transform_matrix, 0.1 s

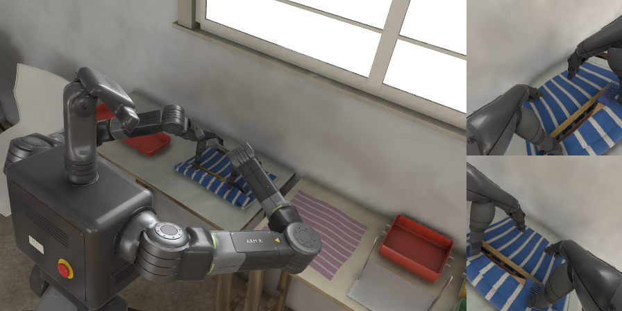R 562 -80 818, 0 20 -98, 99 15 4, 96, tips 15 -8 123, 21 104 125, 4 106 125, -12 107 122, -28 104 102. L 574 45 816, -1 -21 -98, -98 19 -3, 96, tips 15 12 123, 21 -106 124, 4 -106 125, -13 -107 122, -28 -105 102. Base. Camera -319 -608 1757, 65 41 -64, 58 -81 7
right matrix: -0.158 0.987 0.004 0.562 0.967 0.154 0.205 -0.080 0.202 0.036 -0.979 0.818; gripper: 0.096; thumb: 0.015 -0.008 0.123; index: 0.021 0.104 0.125; middle: 0.004 0.106 0.125; ring: -0.012 0.107 0.122; little: -0.028 0.104 0.102
left matrix: -0.189 -0.982 -0.006 0.574 -0.960 0.187 -0.207 0.045 0.204 -0.033 -0.978 0.816; gripper: 0.096; thumb: 0.015 0.012 0.123; index: 0.021 -0.106 0.124; middle: 0.004 -0.106 0.125; ring: -0.013 -0.107 0.122; little: -0.028 -0.105 0.102
base: 0.000 0.000 0.000

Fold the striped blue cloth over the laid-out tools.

right matrix: -0.158 0.987 0.005 0.566 0.966 0.154 0.205 -0.080 0.202 0.037 -0.979 0.819; index: 0.021 0.106 0.125; middle: 0.004 0.107 0.125
left matrix: -0.189 -0.982 -0.005 0.578 -0.960 0.186 -0.208 0.045 0.205 -0.035 -0.978 0.815; thumb: 0.015 0.013 0.123; ring: -0.013 -0.106 0.122
